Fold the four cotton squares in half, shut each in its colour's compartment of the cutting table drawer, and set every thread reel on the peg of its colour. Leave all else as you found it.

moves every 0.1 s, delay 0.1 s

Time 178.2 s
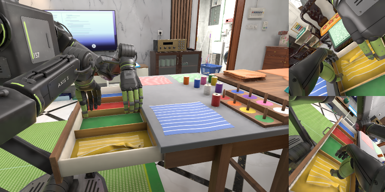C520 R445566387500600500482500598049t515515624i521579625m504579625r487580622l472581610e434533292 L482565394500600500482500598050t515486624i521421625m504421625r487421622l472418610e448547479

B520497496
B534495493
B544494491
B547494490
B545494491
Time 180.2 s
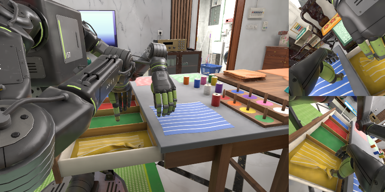C520 R475566381500600500486500599050t515514624i521579625m504580625r487580622l472582610e460533288 L512566386500600500486500599050t515486624i521421625m504421625r487420622l472418610e481547472

R523502507500499500500t500497500i500503500m500503500r500503500l500503500 L523501507500499500500t500504500i500497500m500497500r500497500l500497500
R528505509t500497500 L528504508
R532502510t500496500i500504500m500504500r500503500l500504500 L531501509t500504500i500497500m500496500r500496500l500497500
R534502510500499499500 L533501510500499499500m500497500
R534502511t500496500i500504500m500504500r500504500l500503499 L535502510t500504500i499496500m500496500r500496500l500497499
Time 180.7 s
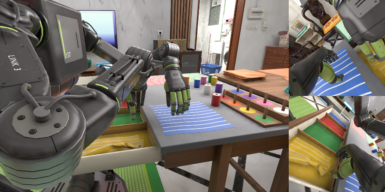C520 R490566385499600500485500599059t515510624i521583625m504584625r487584622l472587610e469534296 L527566390500600500485500599059t515490624i522417625m504416625r487416622l472413610e485542471

R533501511500499499500 L536503510500499499500
R533501510t500496500i500504500m500503500r501504500l500503499 L535504509t500504500i500496500m500497500r500496500
R534501509500499500500 L534503509500498500500l501499500
R535501509t500497500i500503500m500503500r500503500l500503499 L533502509t500503500i500497500m500497500r500497500l501499500
R530501508l501501500 L529501509500499499500
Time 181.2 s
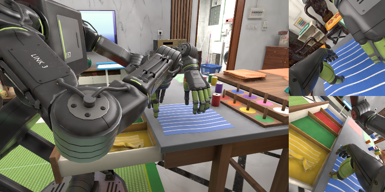C520 R510567390499600500483499598068t515506624i521588625m504588625r488589622l472591609e478534307 L547567395499600500483500598068t515495624i521412625m504412625r487411622l473411609e491535465

R523501507t500498500i500502500m500502500l500501500 L525500508i500498500m500498500r500498500l500499500
R517501505500499499500 L519500506l500498500
R513500504 L513500503l499498499
R507500502
L501500501
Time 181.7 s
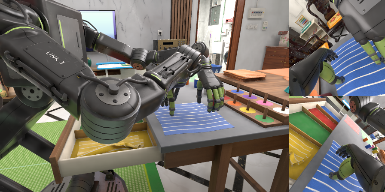C520 R521567393499600500482500598072t515504624i521590625m504590625r487590622l472592608e483532313 L559567398500600500482500598071t515496624i521410625m504410625r487409622l473410609e494529460

Ll499497499
hold
hold
R499503500 L499502500
R500506500 L499505499
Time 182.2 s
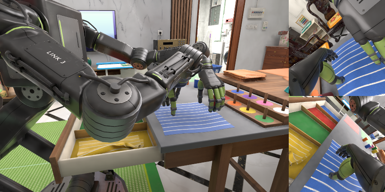C520 R521567393500600500482500598072t515504624i521590625m504590625r487590622l472592608e483533313 L559567398500600500482500598071t515496624i521410625m504410625r487409622l473410609e494529460

R500509500 L499508499
R500511501 L499509500
R500512501 L498510500500499500500
R500511501 L498510500
R500508501 L499508501
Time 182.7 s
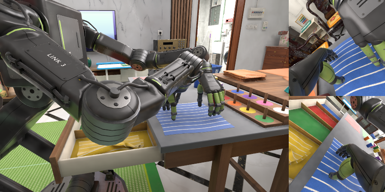C520 R522573393500600500482500598072t515504624i521590625m504590625r487590622l472592608e482535313 L559572398500600500481500598071t515496624i521410625m504410625r487409622l473410609e493531460

R500506500 L499505501
R500504500 L499503500
hold
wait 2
R499501500
R499503500 L499502501
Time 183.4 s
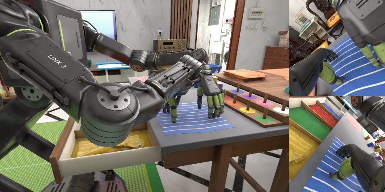C520 R522574393500600500482500598072t515504624i521590625m504590625r487590622l472592608e482535314 L559574398500600500481500598071t515496624i521410625m504410625r487409622l473410609e493532459

R499504500 L499504501
R499504500 L499504501
R499504500 L500504500
L500504500
Rm500501501 L499504500
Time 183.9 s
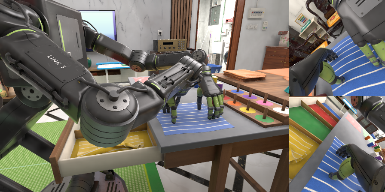C520 R522575393500600501482499598072t515503624i521590625m504590625r487590622l472592608e481536314 L559575398500600500481500598071t515496624i521410625m504411625r487409622l473410609e493532459

R500505500 L499505500
Lm500498501
hold
R499504500m500502501
hold
L499505501t500501501m500497502
hold
Rm500503501 Lm500496502
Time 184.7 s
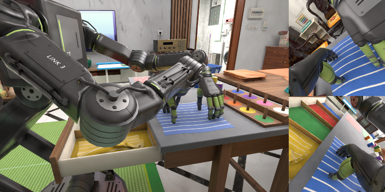C520 R522575393500600501482499598072t515503624i521590625m504589625r487590622l472592608e481536314 L559575398501600499481501598071t515497624i521410625m504411625r487409622l473410609e493532459

Rt500501501 Lt500501500
hold
R499504500500500500500 Lm499495501
R499505500501500500500t500501500 L499505501
Rt500502500i500498500m500499500r500494500l500494501 Lm499494500
R500504499501500501500t500507500i499495500m500497499
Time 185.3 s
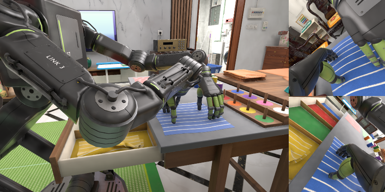C520 R522575393500600502482499598073t515503625i521590625m504591626r487589622l472591609e481536314 L559575398501600499481501598071t515496625i521410625m504411626r487409622l473409609e493532459

R499504500t501513500i499492500m500495499 L499505501t500499500i500502500m500499500r500507500l500505500
R499504501m500495499r500498500 L499505502t500494500i500505500m500502500l500505500
R498504503t500514500i500494500m500495500r500497500l500498500 L499505503t501488500i500508500m500504500l500504500
R499501501500500500500t500499500i501499500m500500501r500499500l501500500 L500501501500500500500t501487500i500507500m500505500r500503500l499500499
Rt500505500i500497500m500499500r500495500l500495500 Lt501487500i500506500m500506500r500503500l499499498
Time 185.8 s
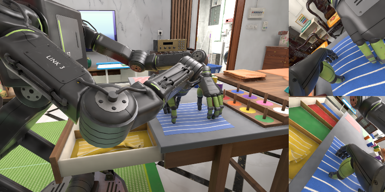C520 R522575393500600501482499598059t515509625i521581625m504584625r487583622l472585609e481536314 L559575398501600500482500598061t515491625i521417625m504413625r487416622l474418611e493532459

R500501500t500509500i500494500m500497500r500494500l500494500 L499501500t500488499i500506500m500507500r500505500l499501498
Rt500513499i500492499m500495499 Lt500488499i500506500m500506500r500506500l499503498
Rm500495500r500496500l500497500 Lt500489498i500507499m500507499r500507500l499505499
Rt500499499i500505500m500500501r500499500 Lt500491498i500507499m500508499r500508500l500506500
Rt500490500i500512501m500505501r500509500l501507500 Lt500497500i500505500r500507500l500507500
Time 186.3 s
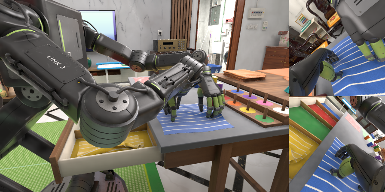C520 R523575393500600501482499598046t515517624i521575625m504580625r487577622l472578609e481536313 L559575398500600500481500598037t516476623i521426625m504423624r487425622l472423609e493532459

Rt500488500m500506500 Lt500501500m500504500r500506500l500506500
Rt500489500i500506500 Lt500503501m500503501r500504500l500505500
Rt500493500l500502500 Li500502500r500504500l500504500
Rt500499500l500502500
Rt500503500l500502500 Lm500502500r500503500l500502500
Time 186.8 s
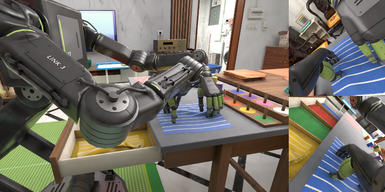C520 R522575393500600502482498598067t515504624i521586625m504586625r487586622l473587609e481536313 L559575398501600499481501598034t515477624i521429625m504428625r487433622l472431609e493533459

Ll500502500
R499502501t500504500 Lt500502500i500499500m500501500r500499500l500499500
R499503501499500500500 Lt500505500i500496500m500496500r500493500l500493500
R499504501t500503500 L499501500t500508500i500493500m500492500r500489500l500489500
Rt500504500 Li500492500m500492500r500488500l500490500
R499504500 Li500493500m500493500l500493500
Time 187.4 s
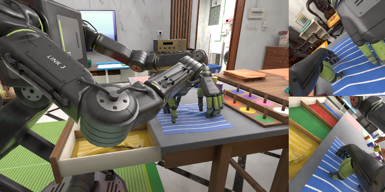C520 R522575393500600501482499598066t515505624i521586625m504586625r487586622l473588609e481536314 L559575398501600500481500598045t515484624i521424625m504423625r487424622l472422609e493532459

R499505500t500505500 Lt500500501i500497501m500498501r500498499l500498500
R499505501 L500502499
R499504502 L500503498t500497500i500501500r500503500l500502500
R499504503t499506501 L499504498t500495500i500501500m499500500r500505500l500505500
R499504504500500500500 L499504497t500489499i500504500m500501500r500505500l500505500
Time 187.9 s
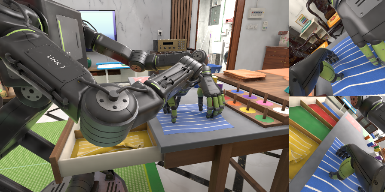C520 R522575393500600501482499598065t515505624i521586625m504585625r487586622l473588609e482536314 L559575398501600500481501598047t515485624i521423625m504423625r487423622l472421609e493532459

R499504504t499507500 L499504497t501484498i500506499m500502499
R499504505t499508500m499502501 L499504496m500503499r500502500l500502500
R499504505t499509500m499503501 L499504497t501488497i500506499m500504499r500503500l500503500
R499504505 L499504498t500492499i500505500m500504500r500504500l500504500
R499504505t500508500m500504501 L499504498i500504500m500503500r500504500l500504500
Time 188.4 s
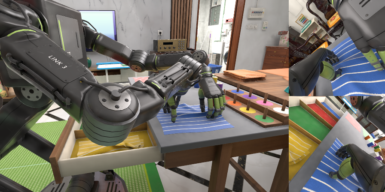C520 R523575395500600500483500598063t515507625i521585625m504584625r487586622l473588609e482536315 L559575395501600499481501598024t516468622i521431624m504427624r487429621l472427609e493532457

R498504505m500505501 L498504499t500496500i500503500m500503500r500503500l500503500
R498504506i500501500 L498504499t500496499i500503500m500503500r500504500l500504500
R498504506m500506501 L498504499t500496499i500503500m500504500r500504500l500504500
R498503505 L498505499i500503500
R498504505t500507500m500507501 L498505498t500497500m500503500r500502500l500503500
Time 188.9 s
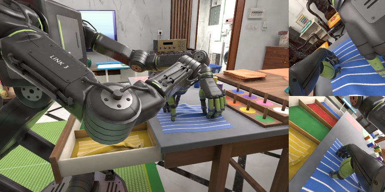C520 R523575396500600500483500598061t515509624i521586625m504584625r487586622l473588609e482536316 L559575394501600499481501598013t516462621i520436624m504433624r487435621l472433609e493532456

R499504505 Li501502500r500502500
R499504505 L498504499t500497499i501502500m500502500r500502500l500502500
R498504505m500506501 L498505498r500503500l500502500
R498504505 L498505498t500497499i500501500m500502500l500502500
R498504506 L498505498
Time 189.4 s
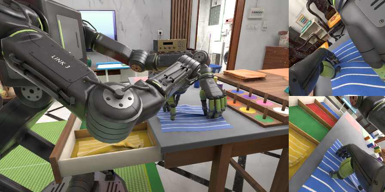C520 R523575398501600501483500598062t515509625i521586625m504585625r487586622l473588609e483536317 L559575393501600499481501598007t516460621i521440623m504437623r488438621l472436609e493532455

R498504505t500505500 L498504498i500500501m500500501l500501500
R498504504 L497505498m500500501r500501500l500501500
Rt500504500
Rm500507501 L498505499t500496499i500500501r500502500l500502500
L498505499t500495499m500500501
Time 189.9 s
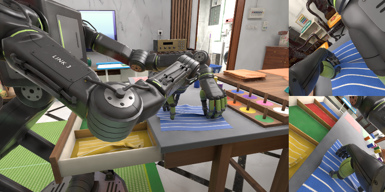C520 R523575399501600501483500598062t515509625i521586625m504585625r487586622l473588609e483536318 L559575392501600499481501598006t516461622i520442623m504438624r488439621l472437609e493531454

Rt500503500
Lt500494499m500501500r500501500l500501500
L498505499i500501500m500501500r500501500l500501500
L498504499
Rt499502499 Lt500493498m500501500r500501500l500501500
Li500502499m500501500r500501500l500501500
hold
Rt500499500 Lm500501500r500501500l500501500
Rt501497501m500508501
R498505501
hold
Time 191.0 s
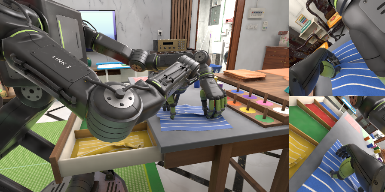C520 R523575399501600501483499598061t514510624i521586625m504586626r487586622l473588609e483536318 L559575392501600500481500598005t516461622i520442624m504440624r488443621l472441609e493531454

Rt501497500m501508500 L498505499
R498505500
Rt501496500
R499504500m500504500
Rm500502500
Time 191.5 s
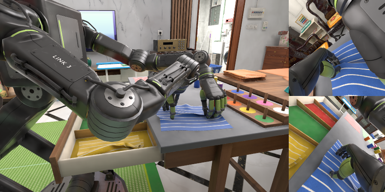C520 R522575400501600501482499598065t515509624i521586625m505590625r487586622l473588609e483536318 L559575392501600499481501598005t516461622i520442624m504440624r488443621l472441609e493531454

R499505499t501497500m500501500 L498504499
Rt501497500m500499500
hold
Rm500498501 L498505499
Rt501497500m500497501
hold
Rm499496500
hold
Rm499495500
Rm500496500
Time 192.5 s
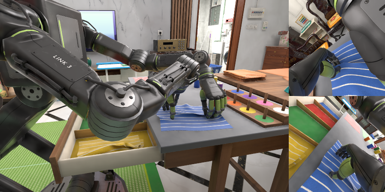C520 R522575400501600501482499598064t515507624i521586625m504587625r487586622l473588609e483536319 L559575392501600499481501598004t516460622i520442624m504440624r488443621l472441609e493531454

hold
L498504499
Rm500496500
hold
Rt501499500m501496500 L498505499
Rm501495500
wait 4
Rt501500501
hold
hold
Rm500499500
hold
Rm500501500
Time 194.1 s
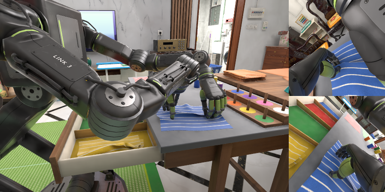C520 R523575400501600500482500598061t515508625i521586625m504583625r487586622l473588609e483536319 L559575392501600499481501598004t516460622i520442624m504440624r488443621l472441609e493531454

hold
Rt501498499m499502499 L498504499
R498505498
Rm499503500 L499505499
hold
Rm500501501
L498504499
Ri501499500m501501500
R499505498
Rt501497500m501502500
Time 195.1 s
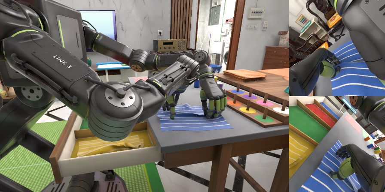C520 R523575400501600501482499598063t515508624i521586625m504585625r487586622l473588609e483536318 L559575392501600499481501598004t516460622i520442624m504440624r488443621l472441609e493531454

L498505499
Rm500502501
Ri499500500
Rt501497501
hold
hold
Rt502496500
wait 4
L499504499
Rt502495500
L498505499
R498505499m500503500
hold
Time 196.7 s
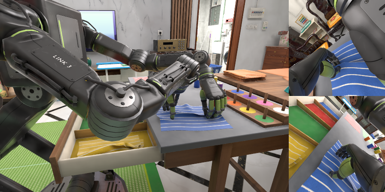C520 R523575400501600501482499598063t515508625i521586625m504585625r487586622l473588609e483536319 L559575392501600499481501598004t516460622i520442624m504440624r488443621l472441609e493531454

hold
R499505498
L498504499
hold
Rm500501500
L499505499
hold
Rt502496499
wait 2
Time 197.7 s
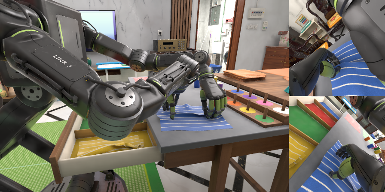C520 R522575400501600501482499598065t516506624i521586625m504587625r487586622l473588609e483536319 L559575392501600499481501598004t516460622i520442624m504440624r488443621l472441609e493531454

Rm499500501 L498504499
Rt501498500
hold
R499505498
Rt500500501 L499505499
Rm500500501
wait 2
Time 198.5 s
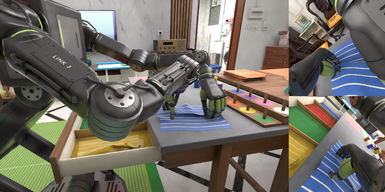C520 R522575400500600501482499598065t515506625i521586625m504587625r487586622l473588609e483536319 L559575392501600499481501598004t516460622i520442624m504440624r488443621l472441609e493531454

Rt500501500m500499500
hold
R499505498 L498504499
hold
Rt500502500
L498505499
hold
Rm501498500
Rt499502500
hold
Rt499503500m500497500
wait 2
L499504499
hold
Rm501496500
Rt499504500
hold
Rt499502500i500502500m500499500r500503500l500502499
R499503499t499501500 L498503500
R499500498m500500501l500503499 L498500500
R499497498t499498500i500503500m500502500r500503500l500503499 L498498503
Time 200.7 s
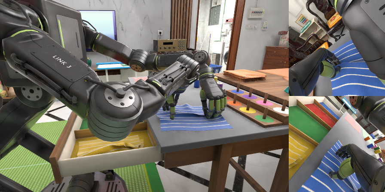C520 R522575399500600501482499598065t515507624i521587625m504586625r487588622l473589609e483536318 L559575392501600500481501598004t516460622i520441624m504440624r488443621l472441609e493531454

R499493499t500497500m500503500 L498495507
R498493500t500496500 L498495511i500502500m500501500
R497496499m500502500 L497497514r500501500
R497498499 L496500514l500501500
R498499500t501499500 L496499513t500496499i500503499
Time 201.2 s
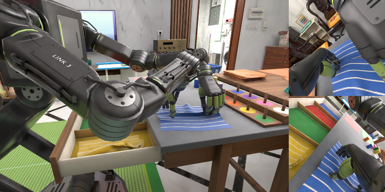C520 R522572398500600501482499598071t514504624i521590625m504589626r487591622l473592608e483535317 L558573397501600500481500598000t516457621i520443624m504441624r488443621l472441609e492533460

R499499499 L497499513m500501500
R499499499 L498499512
R498499499500499501500 L499500513m500502499r500501500l500501500
R498500498 L498501513t501495498
R499500498500500500500 L498501511i500504499
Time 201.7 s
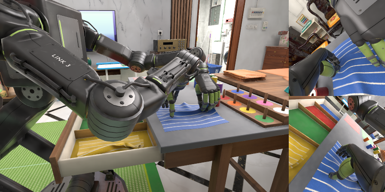C520 R521571398499600501482499598072t515503624i521590625m504590626r487591622l473592608e483535317 L557573404501600499481501598000t516457622i520442624m504441624r488444621l472442609e491534466

L499501509
R499500500 L500501505
hold
L499500500t500495499
L499500500
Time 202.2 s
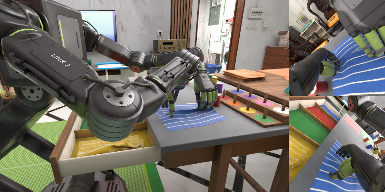C520 R521571398499600501482499598072t515503624i521590625m504590626r487591622l473592608e483535317 L557573407501600499482501598000t516457622i521442624m504441624r488445621l472443609e491534467

hold
Lm500502500r500501500l500501500
R499501500
L499500499t500495498i500505499
Lm500503499
Lt500494498r500501500
Li500505498l500501500
hold
R499501500t500501500i500499500r500498500l500498501 Li500506498
R499502501t500506500i500496500m500498499
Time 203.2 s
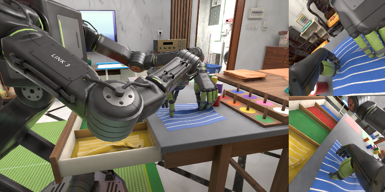C520 R521571398499600501482499598072t515504624i521590625m504590626r487591622l473592608e483535316 L557573407501600500481501598000t516457622i521442625m504442625r488446621l472444609e491534467

R500504503t500505500i500494500m500495500r500496500l500493501
R501505505t500505500i500494500r500496500
R502506506t500504500i500495500m500495500r500496500l500494500
R502506505t500504500i500496500m500495500r500496500
R501505503t500504500r500495500
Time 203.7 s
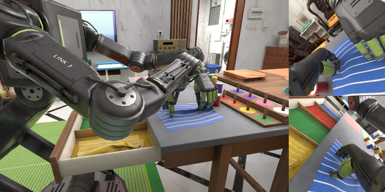C520 R522573400499600501482499598057t515511624i521582625m504583625r487585622l473583609e484536319 L557573407501600500481501598000t516457623i521443625m504442625r488446621l472444609e491534467

Rt500504500i500497500m500499500
Rt499500500i500499500m500499500r500496500l500498500
Rt500502500i500498500m500499500r500493500l500494500
Rt499500500i501500500r500500499l499500500
Rr500502500l500502500
